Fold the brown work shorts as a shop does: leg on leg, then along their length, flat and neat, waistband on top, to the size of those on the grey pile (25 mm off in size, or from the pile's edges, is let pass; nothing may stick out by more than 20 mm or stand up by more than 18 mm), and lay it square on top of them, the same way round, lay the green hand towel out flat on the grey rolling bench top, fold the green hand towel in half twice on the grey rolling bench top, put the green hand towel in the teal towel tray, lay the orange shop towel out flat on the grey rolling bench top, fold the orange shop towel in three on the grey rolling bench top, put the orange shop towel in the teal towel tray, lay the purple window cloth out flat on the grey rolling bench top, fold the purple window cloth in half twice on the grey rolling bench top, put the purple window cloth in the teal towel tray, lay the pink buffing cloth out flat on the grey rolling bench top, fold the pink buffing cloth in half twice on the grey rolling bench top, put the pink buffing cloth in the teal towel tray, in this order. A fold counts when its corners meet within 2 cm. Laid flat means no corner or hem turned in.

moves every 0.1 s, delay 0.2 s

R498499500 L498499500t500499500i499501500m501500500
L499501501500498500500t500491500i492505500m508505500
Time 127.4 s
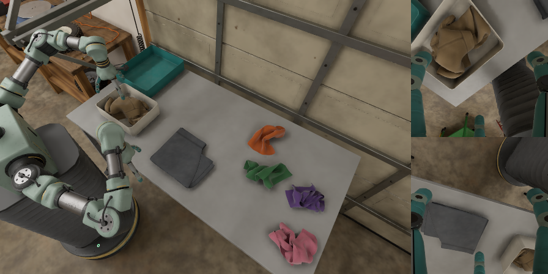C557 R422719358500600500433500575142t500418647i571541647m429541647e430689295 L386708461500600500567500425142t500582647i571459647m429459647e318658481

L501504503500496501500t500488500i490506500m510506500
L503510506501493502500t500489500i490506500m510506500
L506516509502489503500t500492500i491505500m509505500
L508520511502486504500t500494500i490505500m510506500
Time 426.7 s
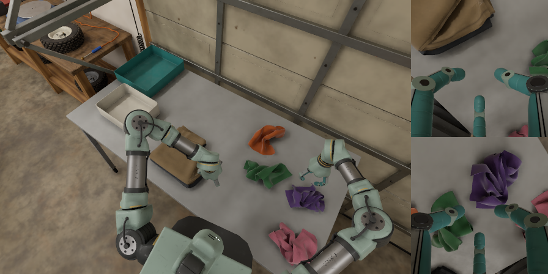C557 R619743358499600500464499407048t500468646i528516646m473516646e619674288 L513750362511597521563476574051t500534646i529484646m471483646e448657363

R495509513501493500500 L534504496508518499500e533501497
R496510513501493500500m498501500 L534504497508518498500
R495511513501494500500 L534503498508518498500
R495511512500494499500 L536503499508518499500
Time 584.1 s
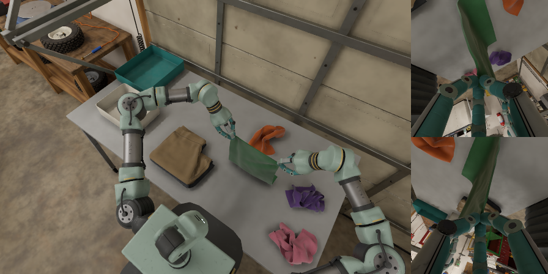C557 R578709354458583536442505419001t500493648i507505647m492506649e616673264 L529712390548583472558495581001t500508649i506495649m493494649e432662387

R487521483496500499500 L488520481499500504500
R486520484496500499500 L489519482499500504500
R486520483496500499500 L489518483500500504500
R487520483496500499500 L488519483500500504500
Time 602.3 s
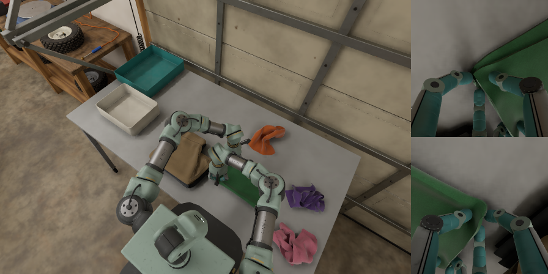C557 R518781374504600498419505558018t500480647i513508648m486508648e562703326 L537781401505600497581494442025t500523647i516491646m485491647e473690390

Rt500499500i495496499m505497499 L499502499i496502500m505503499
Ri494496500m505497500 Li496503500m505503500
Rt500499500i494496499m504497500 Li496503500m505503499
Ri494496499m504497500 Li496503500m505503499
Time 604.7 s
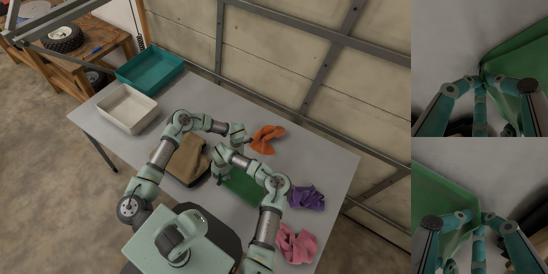C557 R521774372503600500419502559003t500481646i505501648m495501647e570697323 L541775399502600499581498442003t500519646i505499647m496500648e478685387

R518480484502500504500m514494492 L517480485502500504500
R519481483502500504500 L518479484502500503500
R520480483502500504500 L518479484502500503500
R519479483502500503500 L518480484503500503500
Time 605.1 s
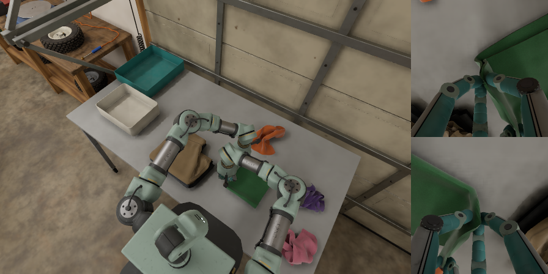C557 R528767367498600502419497559003t500481646i505502648m495501647e580693317 L547768394497600502581504442003t500520645i505500647m496500648e485680383

R520481484502500503500t500508497 L519482484503500503500
R520484484502500503500 L521485482503500503500
R521493482502500503500 L522491481503500503500
R521501481502500503500 L522498480503500504500
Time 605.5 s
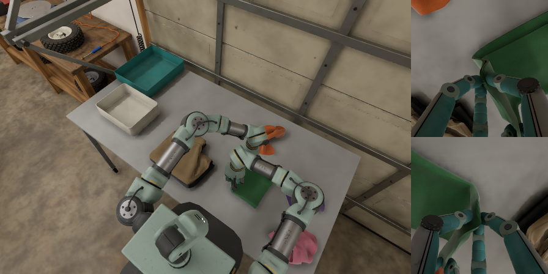C557 R535760362494600505419492558003t500481646i505502648m495501647e590690310 L554761389493600505581509442003t500520645i505500647m496500648e494676377

R519510481502500503500 L520507481502500504500
R518514484503500503500 L520513483502500503500
R517517485503500503500 L519517485502500502500
R517518485502500503500 L518518486503500502500
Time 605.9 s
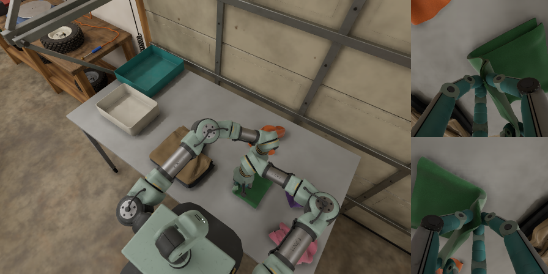C557 R543761355490599508420487558003t500481646i505502648m495501647e599693301 L562761382488599508580514442003t500519645i505500647m496500648e504679369

R518518484501500503500 L518518487502500502500e524531479
R518517484501500502500 L518518487
R517516486 L516517487501500501500e517535482
R515515489 L513514488
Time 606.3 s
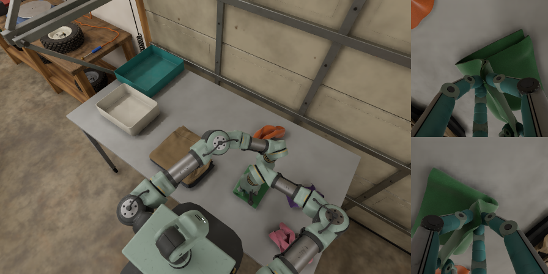C557 R550768350486598511420482558003t500481646i505502648m495501648e606699293 L570768377485598510580518443003t500519645i505500647m496500648e513689362

R511512492 L509512491
R508508494500500500500 L506510493501500500500
R504504496
hold
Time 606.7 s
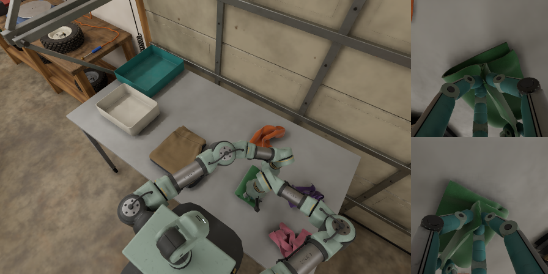C557 R555773347485598511420482558003t500481646i505502648m495501648e609702289 L575774374484598511580519443003t500519645i505500647m496500648e516695358

R499499499501500500500
hold
hold
L498499499
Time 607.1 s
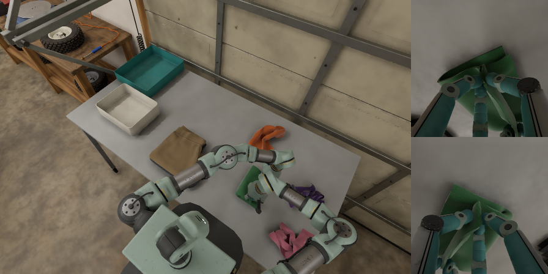C557 R556775346485598512420481557003t500482646i505502648m495501648e610703287 L576775373484598512580520443003t500519645i505500647m496500648e518697356

hold
R498499500
R497499501
hold
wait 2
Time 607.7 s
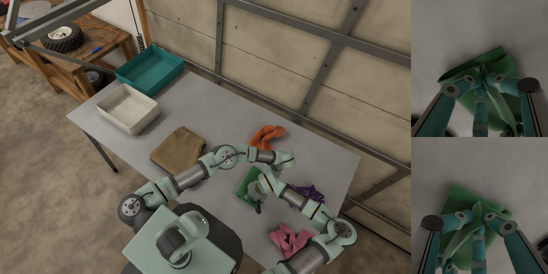C557 R556775346485598512420481557003t500482646i505502648m495501648e609703287 L576775373484598512580520443003t500520645i505500647m496500648e518697356

R500499499499500499500 L498499499499500499500
R501500498 L498499498498500498500
R502501498498500497500 L499499496497500497500
R503502499497500496500 L499499495497500496500
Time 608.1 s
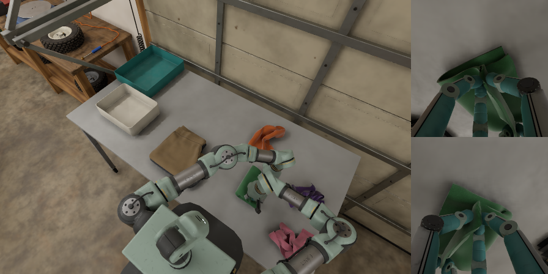C557 R556775346486598511420482557003t500482646i505502648m495501648e609703287 L576775373485598511580518443003t500520645i505500647m496500648e517697356

R502502499497500496500 L499499495497500496500
R502501499498500497500 L499500496498500497500
L499500497499500498500t500493498
hold
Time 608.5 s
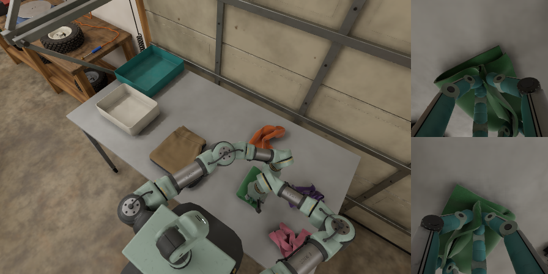C557 R557776346489599508420487558003t500481646i505502648m496501648e608702289 L577775371489599507580513442003t500520645i505500647m496500648e516696359

hold
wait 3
L497499500
L496499500
hold
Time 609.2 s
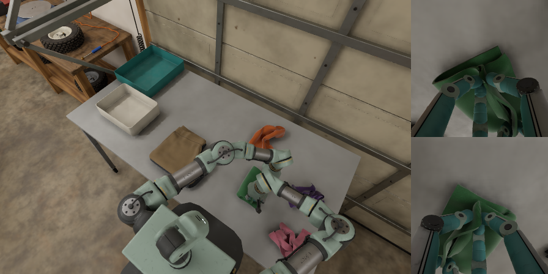C557 R558776346490599508420487558003t500481646i505502648m496501648e608702289 L577776371490599507581512442003t500520646i505500647m496500648e515696360

hold
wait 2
Rt500505498i492496494m507498495 Lt500496498i493502494m507502494
Rt500499499i506504497m494505498 Lt500501500i506494498m493494498
Rt500495500i515509498m485510499 Lt500504501i515489499m484489499
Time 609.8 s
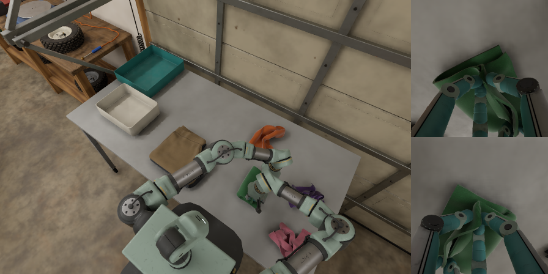C557 R558776346490599508420487558003t500481646i505502648m495501647e608702289 L576776371490599507581512442003t500519646i505499647m496499648e515696360

Rt500494501i517510499m483511500 Lt500505501i517489500m482489499
Rt500495501i515508500 Lt500505501m487492501
Rt500498501i507504501m494504501 Lt500502501i506497501
Ri501501500m498501500
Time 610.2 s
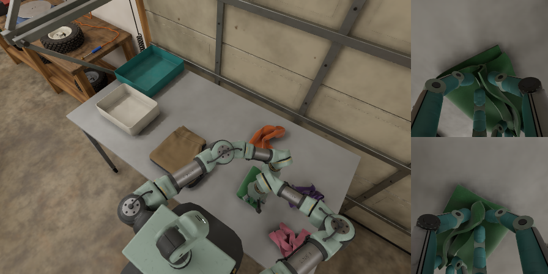C557 R558776346490599508420487558030t500476646i520512646m481511646e608702289 L576776371490599507581512442030t500524646i520489646m480489646e515696360

R499499499499500500500 Lt500499500
R501500498498500498500i499499500 L500499498499500498500
R503500497497500496500 L503499497497500496500
R505500496495500493500 L506501496495500493500
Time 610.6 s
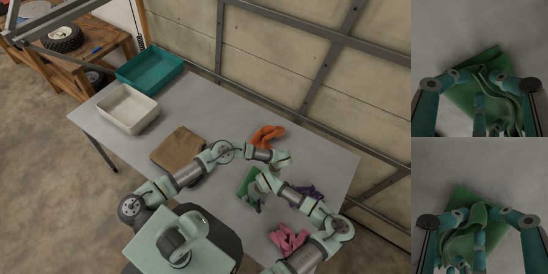C557 R558776345491599507419488558034t500475647i521513646m479512646e608701290 L577776371490599507581512442033t500524647i522488647m479487647e515696360

R507500494494500491500 L508501496494500491500
R509501493493500490500 L510502494493500490500
R510501491493500490500 L511501492493500490500
R512500490493500491500 L511501490494500491500m500501500
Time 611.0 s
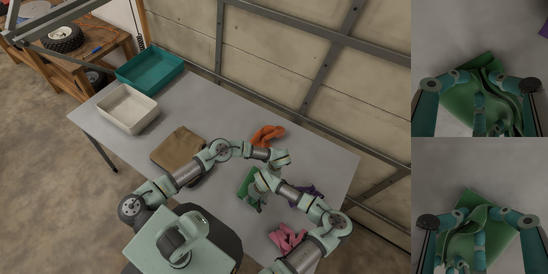C557 R561777344499600501419498558033t500475647i521512646m479512646e606699292 L580777370499600501581502442033t500524647i521488647m479487647e513697362

R512500489494500493500 L511500489495500492500
R512500490496500494500 L511499489496500494500
R511499492497500495500 L510499490496500495500
R509499493497500496500 L508499492497500496500m501500500
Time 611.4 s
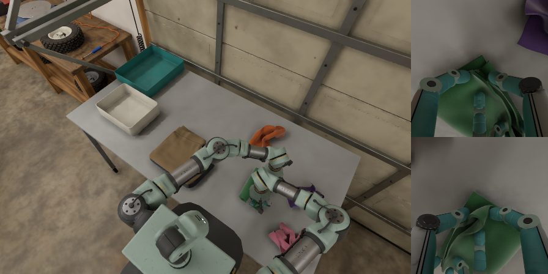C557 R566777340510599493419512558033t500475647i521512646m479512646e604695295 L585777366510599493581488442033t500524647i521488647m479488647e511700365

R506499495497500497500 L505499494498500497500
R503499497 L502499496499500498500
hold
R499499499500500499500
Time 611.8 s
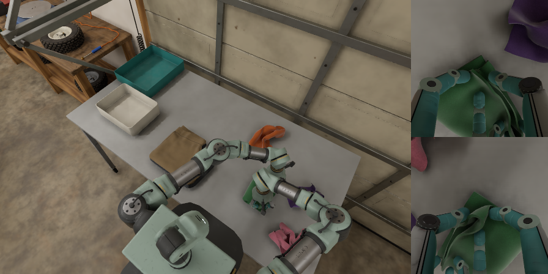C557 R569777338514598490420517557033t500475647i521512646m479512646e604694295 L589777364514599490580483442033t500524647i521488647m479487647e512702364

L498498500
Lm499501500
hold
R499497500 L498497499499500499500
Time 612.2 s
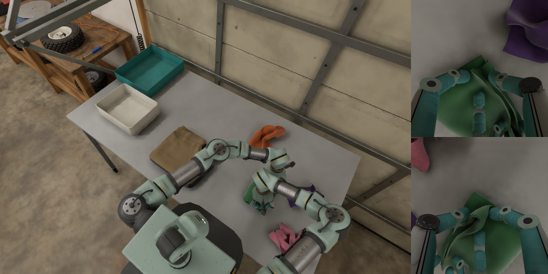C557 R569777338515598490420518557033t500475647i521512646m479512646e604694295 L589777364514599490580483442033t500524647i521488647m479488647e512702364

R499495501 L498496499
R500493502 L498493499498500498500
R500492503e498493502 L498490499498500497500
R500491502501500500500 L499490498497500496500
R499491501 L500492496497500496500
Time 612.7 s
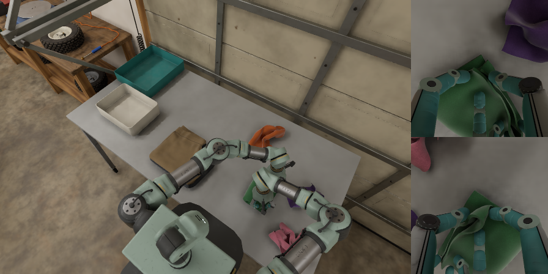C557 R570776338515598490420518557033t500475647i521512646m479512646e604692295 L589776363515598488580481443033t500524647i521488647m479488647e510701365

R499493500 L503498495m500499500
R499495499 L506502494
L505506495
L503507497
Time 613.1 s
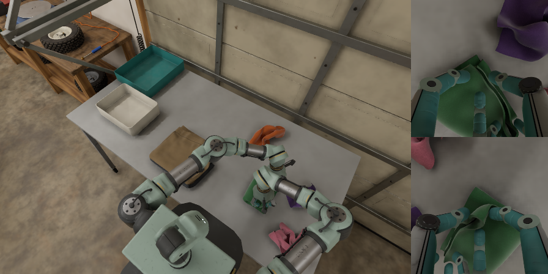C557 R570774339515598491420517558033t500475647i521512646m479512646e604690295 L590774362519597486579476443033t500524647i521488647m479488647e510701366

R499498499 L499507500
L498505501
R499498500
hold
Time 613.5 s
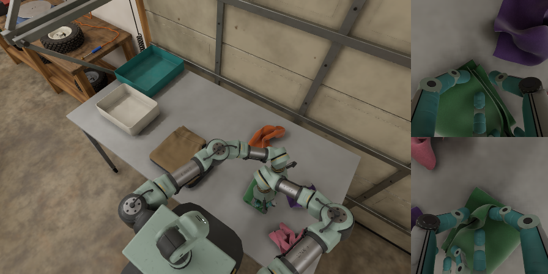C557 R570773339515599491420517558033t500475647i521512646m479512646e604690294 L592777362519597485579476443033t500524647i521488647m479488647e511703364

L498499499
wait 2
L498499499
L498500499
R499499499
hold
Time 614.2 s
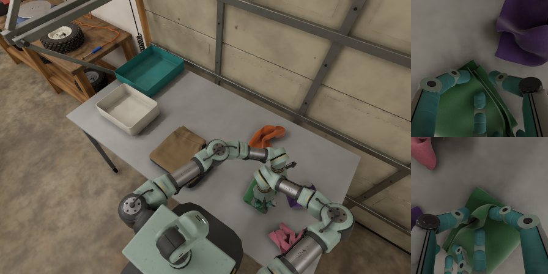C557 R570773339515598491420517558033t500475647i521512646m479512646e604690294 L591778362519597485579476443033t500524647i521488647m479488646e511704364

L499500499m500499501
hold
hold
L498500499
Li499500500
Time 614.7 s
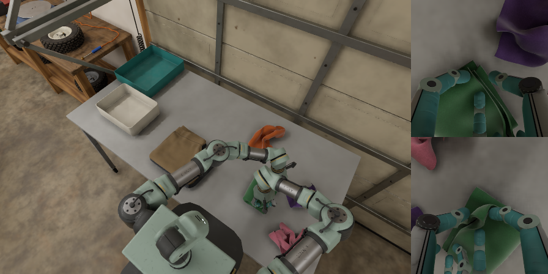C557 R570773339515598491420517558033t500475647i521512646m479512646e604690294 L592778362519597485579476443033t500524647i521488647m479488647e511704364

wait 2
R500499499
R501499498
R504499496 L499501499
R506499495
R507499495 L498500499
